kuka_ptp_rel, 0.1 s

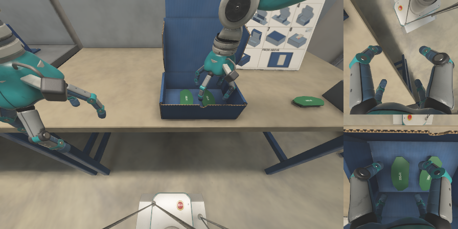R joints 76 34 -93 84 83 -66 21, 471 -134 861, 0 0 -100, 70 71 0, 95, tips 0 -54 123, 55 0 123, 0 55 123, -55 0 123. L joints 43 52 -58 135 -116 98 -76, 289 204 925, 0 0 -100, -94 -34 0, 101, tips 0 57 123, 57 0 123, 0 -57 123, -57 0 123. Torso joints 521. Base. Head 0 50. Camera 153 0 1110, 64 0 -77, 0 -100 0

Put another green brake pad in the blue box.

R: PTP_REL {A1 0.75, A2 2.22, A3 0.12, A4 4.12, A5 -0.20, A6 -0.52, A7 1.99}
R: GRIP(95.1)
L: PTP_REL {A1 0.04, A2 -0.09, A3 -0.04, A4 0.03, A5 -0.03, A6 0.08, A7 0.12}
L: GRIP(100.4)
